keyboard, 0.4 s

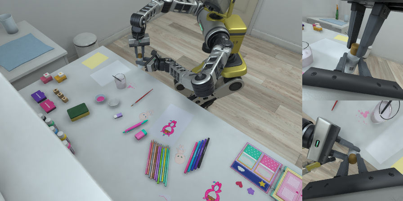R -72 713 965, 0 100 0, -99 0 -17, 24. L -75 755 967, -81 23 53, 55 0 84, 32. Camera 837, -1 76 65, 100 1 0

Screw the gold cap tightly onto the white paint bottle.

R> z21 L> x8
